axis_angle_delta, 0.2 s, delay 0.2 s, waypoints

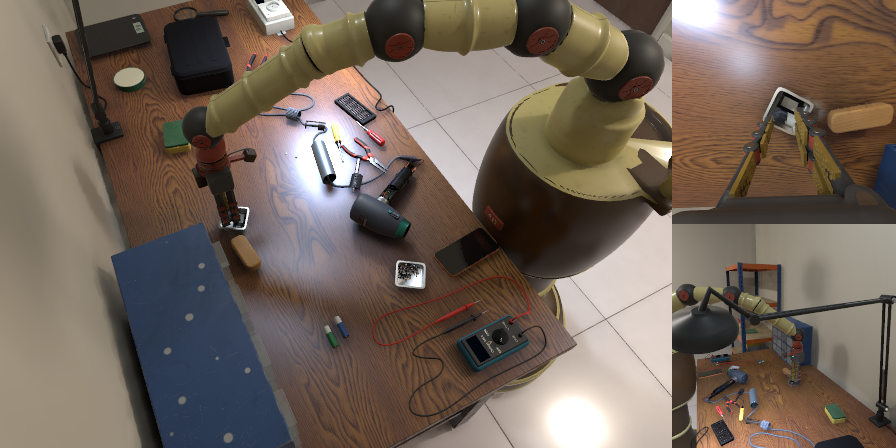R 761 -311 41, 0 0 -100, 0 100 0, 35. Camera 847 437 1020, -26 -50 -82, -90 44 1

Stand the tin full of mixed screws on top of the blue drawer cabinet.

position: -4.5 2.2 6.0; rotation: -0.64 -0.76 -0.05 0.2; gripper: 8.0
